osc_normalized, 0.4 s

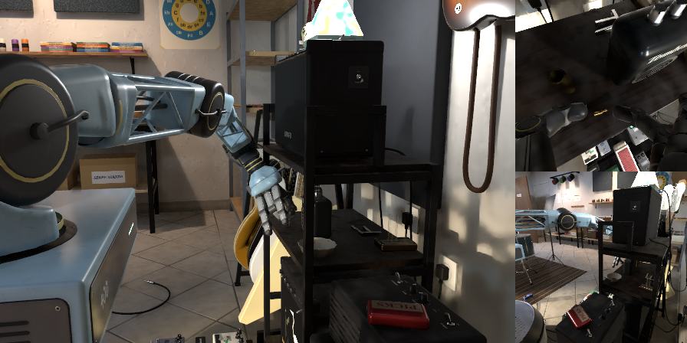R 558 802 24, 51 -27 -81, -47 -88 0, 39, tips 0 -34 158, 30 125 156, 0 29 160, -30 122 159. Camera 251 -440 382, 16 97 -17, 99 -17 -1

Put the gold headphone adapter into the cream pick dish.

[0.006, 0.001, -0.005, 0.000, 0.000, 0.000, 0.52, 0.000, 0.009, -0.004, 0.000, 0.000, 0.000, 0.000, 0.000, 0.000, 0.000, 0.000, 0.000]
